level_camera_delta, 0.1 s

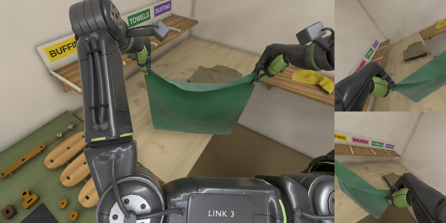R 244 274 380, -32 94 14, -6 -17 98, 0, tips 15 39 126, 17 51 125, 6 45 63, -10 43 56, -22 42 51. L -59 271 423, 11 98 15, -19 17 -97, 0, tips 14 -38 125, 17 -49 125, 6 -45 63, -10 -43 56, -22 -42 51. Base. Camera 664, 0 73 68, 100 0 0

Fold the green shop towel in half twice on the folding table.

R502499499500500500500t502516495i502487495m500500500r500500500l500500500 L502499499500500500500t502483494i502512495m500500501r499500499l500500500 B494512487
